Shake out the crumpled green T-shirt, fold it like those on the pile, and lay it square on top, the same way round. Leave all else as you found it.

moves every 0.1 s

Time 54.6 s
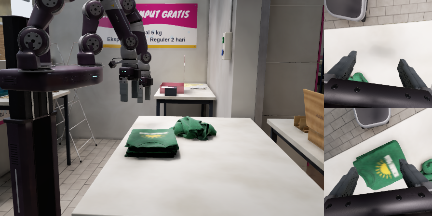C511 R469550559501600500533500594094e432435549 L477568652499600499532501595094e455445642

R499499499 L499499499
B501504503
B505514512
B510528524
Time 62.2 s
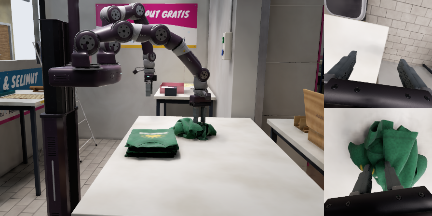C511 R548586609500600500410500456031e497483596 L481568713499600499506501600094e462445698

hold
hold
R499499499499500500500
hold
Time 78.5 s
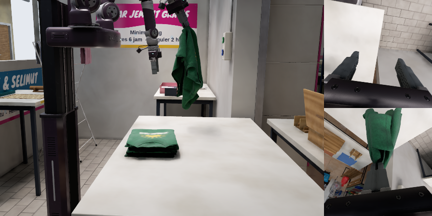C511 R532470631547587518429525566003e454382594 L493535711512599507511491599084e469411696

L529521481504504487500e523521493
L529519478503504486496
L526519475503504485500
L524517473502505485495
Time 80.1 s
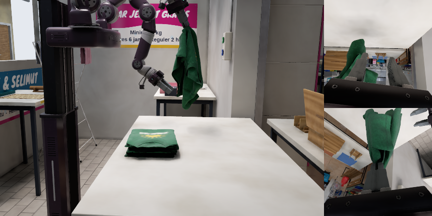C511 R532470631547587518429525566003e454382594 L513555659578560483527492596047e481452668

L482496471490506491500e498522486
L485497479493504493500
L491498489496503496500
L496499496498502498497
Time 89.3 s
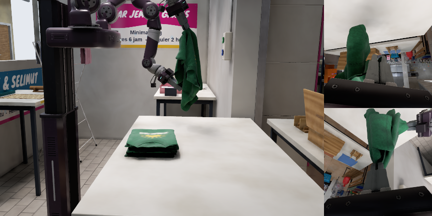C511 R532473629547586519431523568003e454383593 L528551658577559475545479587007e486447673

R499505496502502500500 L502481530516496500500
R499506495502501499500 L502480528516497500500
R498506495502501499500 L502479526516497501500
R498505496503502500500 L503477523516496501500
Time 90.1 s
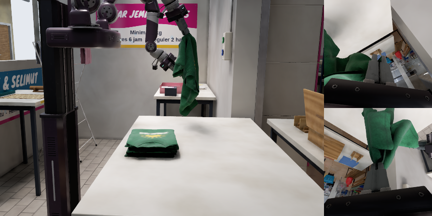C511 R531479627549584522434519572003e457384593 L530534677576565504542447574007e480425675

R497511496 L502468512510506502500
R496513497501502499500 L502467511510506503500
R496514497502502499500 L502466510510506503500
R497514497502502499500 L502465509510506503500
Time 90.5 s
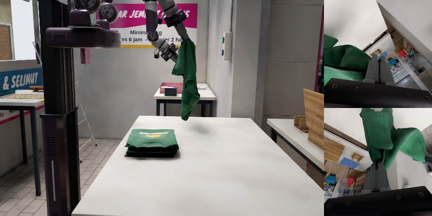C511 R530486626550583523436518575003e459386593 L531519682573568507551439561007e474412677

R497515496502502499500 L502463508509506503500
R496514497 L501464506509506503500
R496514498502501499500 L500464505510506503500
R497514499502502499500 L500464503509507502500
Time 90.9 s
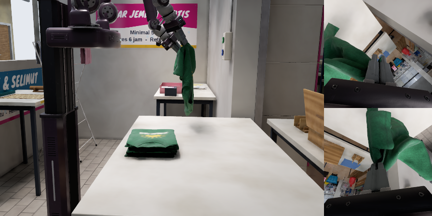C511 R530492625552582523438517576003e462389595 L532504686571570509559434547007e465399676

R496513499502502499500e505504502 L500464501509507502500e481474497
R496512501502502499500e502503502 L500464500508507501500e485473497
R496512503503501500500e501505502 L499465497507507500500e487475497
R496513505503501500500e501506501 L499466496507508500500e485476497
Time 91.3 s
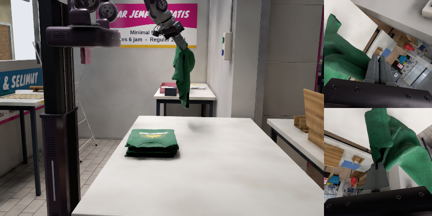C511 R529498626553581525440515578003e464393596 L532490686571570510564430533007e458388675

R496511506503501500500 L499465495507508500500
R495511508503501500500 L499465494507508499500
R495511509503501500500 L499465493507508499500
R495511510503501500500e483524497 L499465492507508500500e482480496
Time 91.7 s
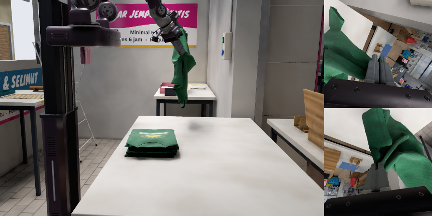C511 R527503629553580527441512580003e466397598 L532476684572568509566427518007e448381673

R496510511503501500500 L499464492507508500500e484479497
R495511510503501500500e471534491 L498466491507508500500e480484497
R495510511503501500500e461547484 L499464492507508499500e478487497
R493511510502501500500e472539489 L498466492507508500500
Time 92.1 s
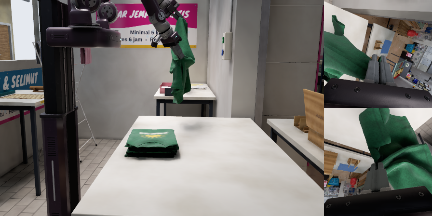C511 R527508634553580530442509581003e454412595 L532463681573568507568427505007e439373672

R494509510503501500500e490520499 L498466492507507499500e486498498
R496509509e499512502 L499473493505506499500e483495498
R498506506502501500500e498509501 L500480495504505500500
R499503503e499504500 L500489497
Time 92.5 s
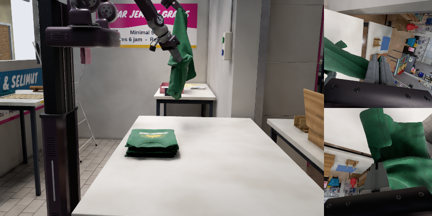C511 R525512638553579531443506582003e452419594 L531450678574567505567426491007e431371671

Re500501500
R499499499500500500500
hold
hold
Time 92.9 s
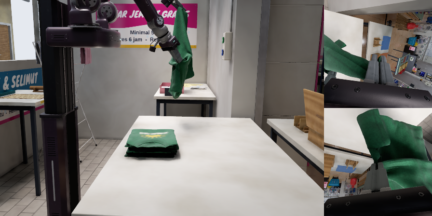C511 R525513638553579532443506582003e452419595 L532449678574567505567426490007e431371671

hold
R500499500
hold
hold
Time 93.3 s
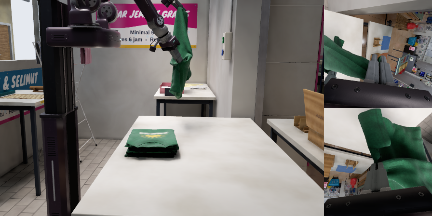C511 R525513638553579532443506582003e452419595 L532449678574567505567426491007e431371671

L499499499
hold
hold
hold
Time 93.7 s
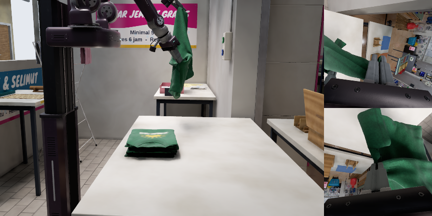C511 R525513638553579532443506582003e452419595 L532449678574567505567426491007e431371671

hold
hold
Re506494503
Re507494503
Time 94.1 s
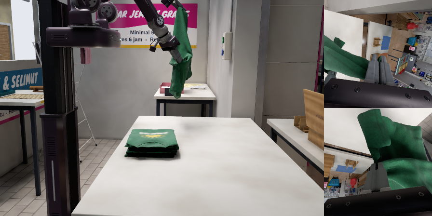C511 R525513638553579532443506582003e452419595 L532449678574567505567426491007e431371671

R500500499e506495503 Le499500500
R499500499
hold
hold
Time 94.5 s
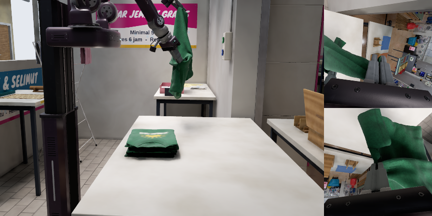C511 R525513638553579532443506582003e453418595 L532449678574567505567426491007e431371671

hold
hold
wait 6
R499499499500500500540
R499499499500500500540
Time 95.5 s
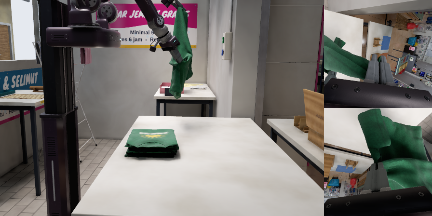C511 R525513638553579532443506582009e453418595 L532449678574567505567426491007e431371671

R499500499500500500536
hold
hold
hold
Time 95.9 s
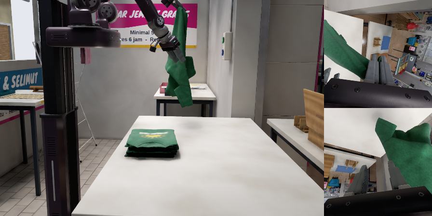C511 R525513638553579532443506582045e453418595 L532449678574567505567426491007e431371671

hold
hold
R499499500
hold
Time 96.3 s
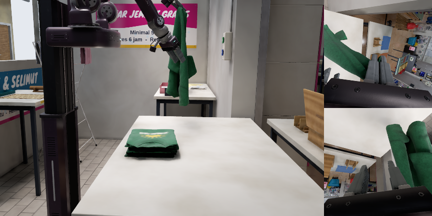C511 R525513638553579532443506582045e453418595 L532449678574567505567426491007e431371671

hold
hold
hold
hold
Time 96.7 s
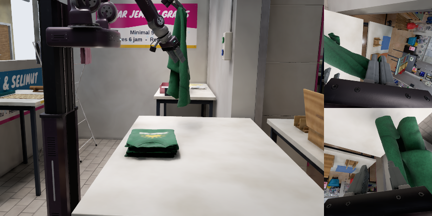C511 R525513638553579532443506582045e453418595 L532449678574567505567426491007e431371671

hold
hold
hold
hold
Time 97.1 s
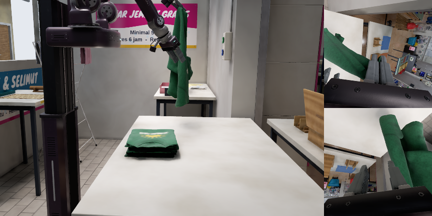C511 R525513638553579532443506582045e453418595 L532449678574567505567426491007e431371671

hold
hold
hold
hold
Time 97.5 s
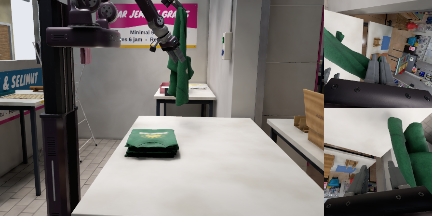C511 R525513638553579532443506582045e453418595 L532449678574567505567426491007e431371671

hold
hold
hold
hold
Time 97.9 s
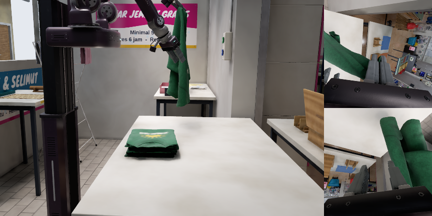C511 R525513638553579532443506582045e453418595 L532449678574567505567426491007e431371671

hold
hold
hold
hold
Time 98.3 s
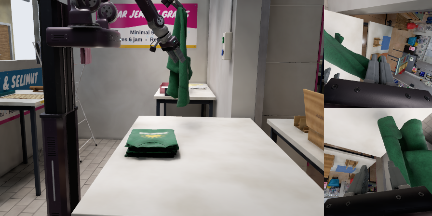C511 R525513638553579532443506582045e453418595 L532449678574567505567426491007e431371671

hold
hold
hold
hold
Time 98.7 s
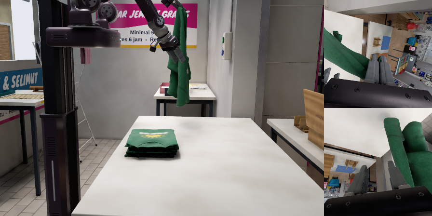C511 R525513638553579532443506582045e453418595 L532449678574567505567426491007e431371671

hold
hold
hold
hold
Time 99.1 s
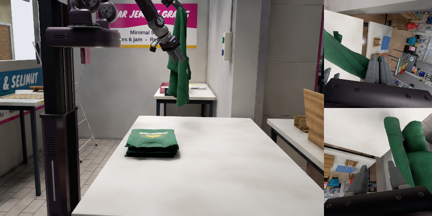C511 R525513638553579532443506582045e453418595 L532449678574567505567426491007e431371671

hold
hold
hold
hold
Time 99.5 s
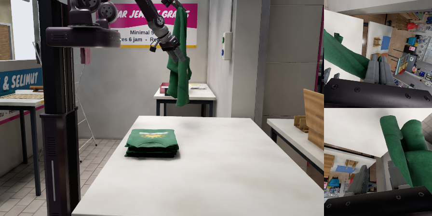C511 R525513638553579532443506582045e453418595 L532449678574567505567426491007e431371671

hold
hold
hold
hold
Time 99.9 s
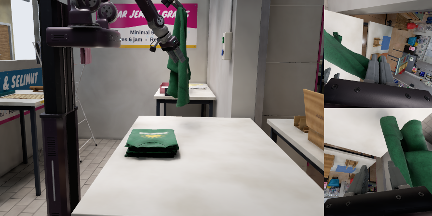C511 R525513638553579532443506582045e453418595 L532449678574567505567426491007e431371671

hold
hold
hold
hold
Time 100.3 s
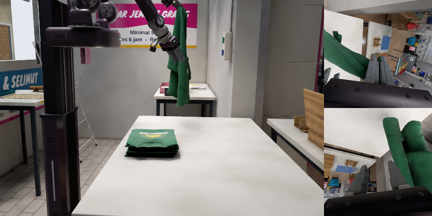C511 R525513638553579532443506582045e453418595 L532449678574567505567426491007e431371671

hold
hold
hold
hold
hold
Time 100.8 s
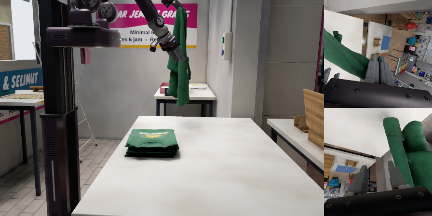C511 R525513638553579532443506582045e453418595 L532449678574567505567426491007e431371671

hold
hold
hold
hold
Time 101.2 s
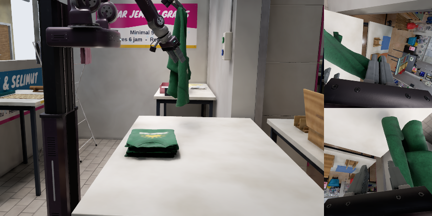C511 R525513638553579532443506582045e453418595 L532449678574567505567426491007e431371671

hold
hold
hold
hold
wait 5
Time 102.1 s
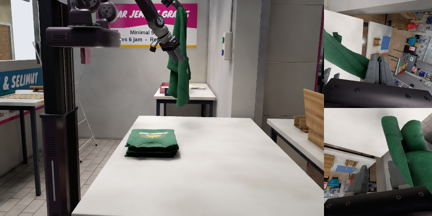C511 R525513638553579532443506582045e453418595 L532449678574567505567426491007e431371671

hold
hold
hold
hold
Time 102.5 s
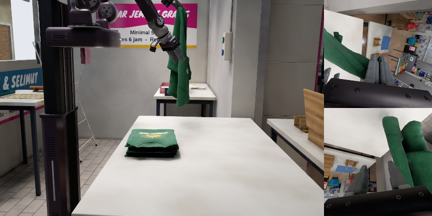C511 R525513638553579532443506582045e453418595 L532449678574567505567426491007e431371671

hold
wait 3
R498499499 L501499497498499500500
R497499499501501499500 L503499496496498499500
R497500498502502498500e498499500 L505499493494496499500e502499500
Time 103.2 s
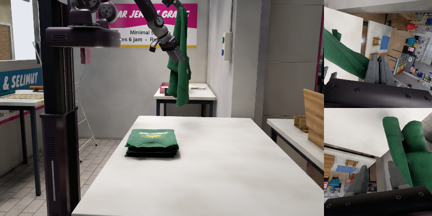C511 R525513638554578532443505582045e452418595 L533449677574567505567426495007e432371671

R497501497502502497500e504494503 L506499491492495500500e507499500
R497501496501503497500 L507499490491495500500e508498500
R497500497501503497500 L508499491492495499500e508499500
R496501497502502497500e501498502 L508498491492495499500e507501500
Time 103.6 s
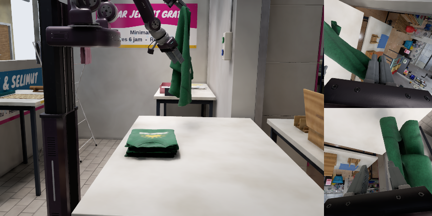C511 R524513637557575532446506584045e453416596 L536450675574567503566426507007e435371671

R496501496502502497500e502498502 L507498490491495499500e507501499
R497501496502502498500e502498502 L506498489491495499500
R497501497502502498500e501499502 L507498490491495499500
R496501497502502497500 L507498490491495500500e507502499
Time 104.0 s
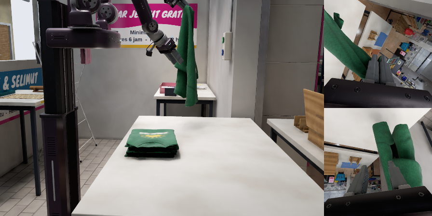C511 R523514636561572532449505586045e454416597 L540450671575566500564427524006e437373671

R497500497502503497500 L508497490491495499500e510498499
R497501497501503497500 L508498490491495499500e509500499
R496502496501502498500 L507499491491495499500
R497500496502502497500e503498503 L507497491491495499500
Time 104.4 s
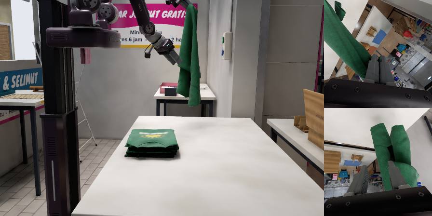C511 R522515635565569531452505588045e454416597 L544449668575566497562430536006e441373670

R496500496502502497500e505498505 L507498490491494499500
R496501497502502497500e504500504 L507498490491494500500
R497501497502503497500e502501503 L508497491491495500500
R497501497502503497500 L508497491491495499500
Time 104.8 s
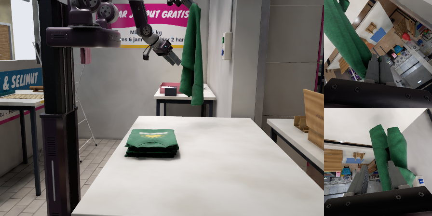C511 R521515634569566531455504589045e455416599 L547449664576565495558436550006e444374670

R496501497502502498500 L507499491491495499500
R496500497502502497500e502501503 L506497490491495499500
R496500496502502497500 L506497490491495499500
R496501496502502497500 L507497491491495499500
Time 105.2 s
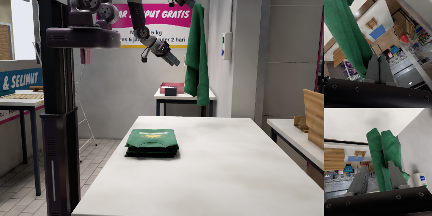C511 R520516632572562531458503591045e456416600 L551449661577563493553442562006e447376669

R497500497502502497500 L508497492491495499500
R496501497501503498500 L507498491491495499500
R496501497501503498500 L507498491491494499500
R496501497502502497500e503503504 L507497491491494499500e503500499
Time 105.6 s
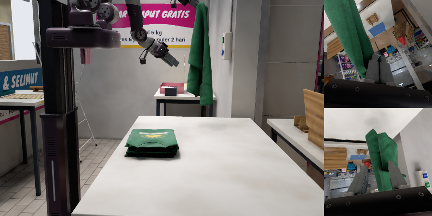C511 R519517631576558529462503593045e455418600 L555449657578562491546452574006e449378669

R497500497502502497500 L507497491491495499500
R497500496502502497500 L508498491491495500500
R496501496502502497500 L508498491491495500500
R496501496502502497500 L507498491491495499500
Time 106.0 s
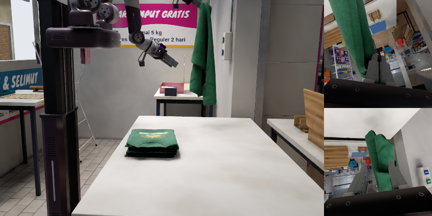C511 R518517630579554529465501594045e456419602 L559449654579560490540462583006e452379668

R497501497502503497500e504503506 L507497491491495499500
R496500497502503497500 L506496492491495499500
R496501497501502498500 L507497492491495499500
R497501497501502498500e502503504 L505498493493496499500
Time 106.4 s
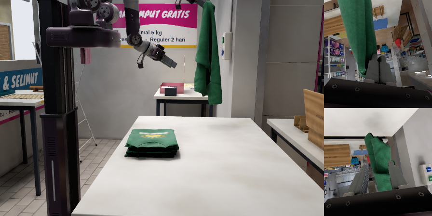C511 R517518629581552527468500595045e457421603 L562449651581558488534471590006e454382667

R498499498 L503498495495497499500
R498499499 L501498497
hold
L498498499499500500500
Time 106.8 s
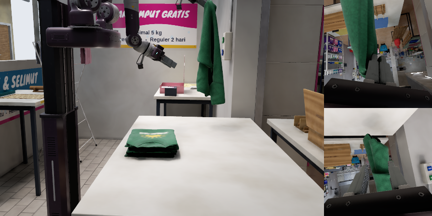C511 R517518628582550527469500595045e457422604 L563449650581557488531475592006e455383666

hold
hold
hold
hold
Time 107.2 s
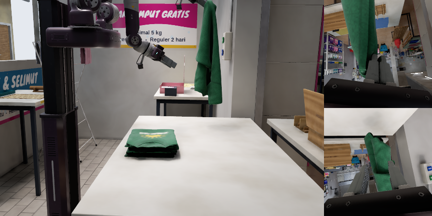C511 R517518628582550527469500595045e457422604 L564449650581557488531476592006e455383666

hold
hold
hold
hold
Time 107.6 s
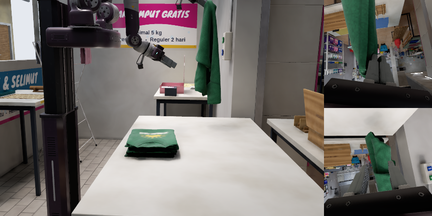C511 R517518628582550527469500595045e457422604 L564448650581557488531476592006e455383666

hold
hold
hold
hold
